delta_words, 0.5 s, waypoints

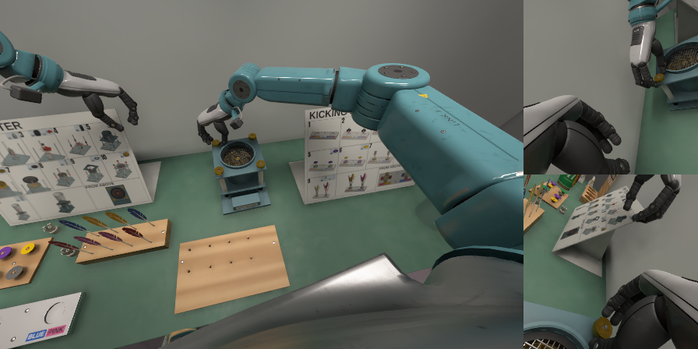R -148 382 423, -5 100 2, -97 -5 25, 30, tips 17 23 124, 21 68 125, 4 68 125. L -358 283 385, 0 100 0, -57 0 -82, 19, tips 15 -30 125, 21 -64 126, 4 -64 125. Base. Head -19 53. Camera 536, 0 80 60, 100 0 0

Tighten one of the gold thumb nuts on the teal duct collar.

R right 1 down 1 near 1 ccw 1 close 3t499502500i500500500m500500500 L right 0 tipaway 0 open 1t500500500i500500500m500500500 B500500500 E501500
